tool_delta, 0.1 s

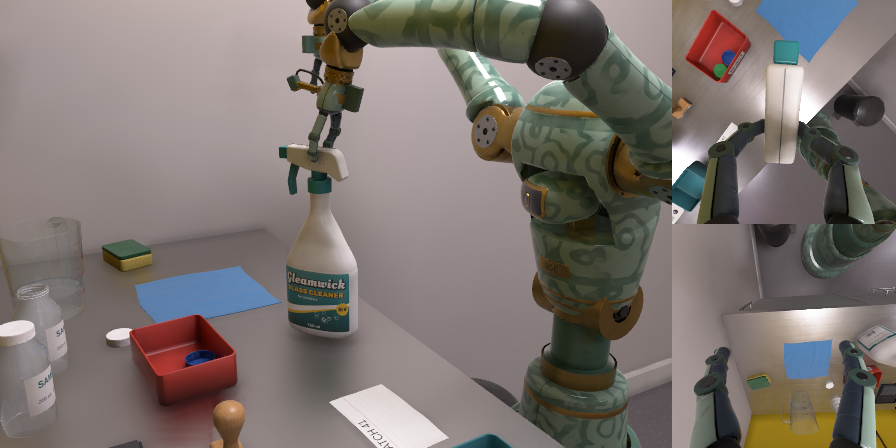R -23 78 1153, 0 100 0, 45 0 -89, 83, tips 0 -50 96, 0 49 97. L -22 137 799, -24 97 11, 41 0 91, 17, tips 0 12 95, 0 -16 96. Camera 405, 0 28 96, 100 1 0

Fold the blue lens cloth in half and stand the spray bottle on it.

R500500500500500500500 L495472496504500485485t500472480i500539468
